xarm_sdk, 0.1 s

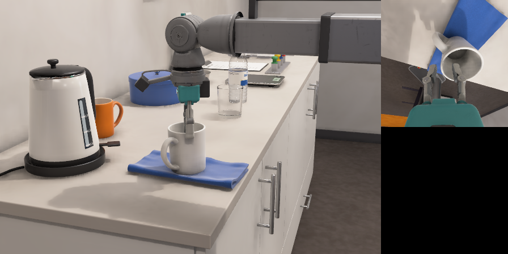R 563 -562 107, 0 0 -100, -35 -94 0, 30. Camera 962 282 396, -41 -86 -29, -90 43 -1
arm.set_servo_cartesian([563.0, -562.2, 107.0, -179.9, 0.2, -20.6])
arm.set_gripper_position(365)

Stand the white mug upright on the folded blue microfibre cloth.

arm.set_servo_cartesian([563.0, -562.3, 134.8, -179.9, 0.3, -20.6])
